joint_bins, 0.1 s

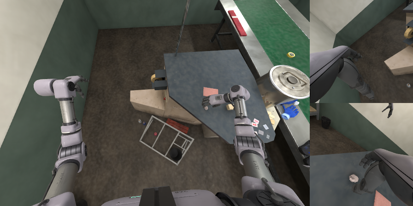R joints 19 36 67 72 -93 -93, 449 -456 1054, 0 1 -100, 17 99 1, 63, tips 15 8 124, 24 85 126, 5 86 125, -14 86 122, -37 89 109. L joints 26 26 93 25 -82 2, 593 425 1230, 0 0 -100, -100 0 0, 96, tips 15 12 123, 26 -105 124, 5 -106 125, -16 -106 122, -40 -102 103. Torso joints 739. Base. Camera 216 -5 1826, 36 -3 -93, -9 -100 0

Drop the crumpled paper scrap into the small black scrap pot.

129 127 124 127 129 124 137 128 134 128 129 131 128 128 132 128 127 130 128 128 127 128 128 128 128 128 128 128 255 128 128 128 128 128 128 128 128 128 128 128 128 128 128 128 128 128 128 128
